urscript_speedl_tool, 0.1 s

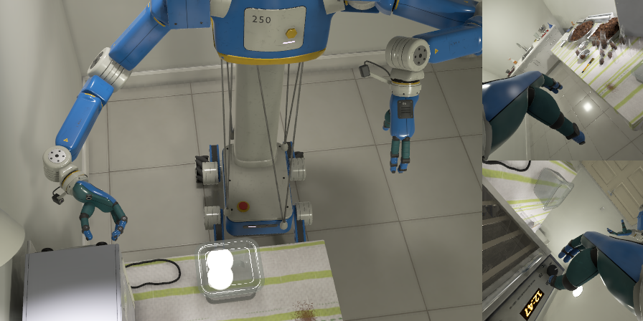R -301 1426 766, 14 0 -99, 98 17 14, 43, tips 15 18 124, 21 76 125, 4 76 125. L 367 1239 899, 0 100 0, -7 0 100, 96, tips 15 12 123, 21 -106 124, 4 -106 125. Base. Camera 1726, 2 82 57, 100 -2 0

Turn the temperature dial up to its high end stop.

speedl(in_tool([-0.003, -0.004, 0.041, 0.00, 0.00, 0.00]), a=5) # right
rq_move(139) # right
set_thumb([0.000, 0.000, 0.000]) # right
set_index([0.000, 0.000, 0.000]) # right
set_middle([0.000, 0.000, 0.000]) # right
speedl(in_tool([0.000, 0.000, 0.000, 0.00, 0.00, 0.00]), a=5) # left
rq_move(0) # left
set_thumb([0.000, 0.000, 0.000]) # left
set_index([0.000, 0.000, 0.000]) # left
set_middle([0.000, 0.000, 0.000]) # left
set_base([0.000, 0.000, 0.00])
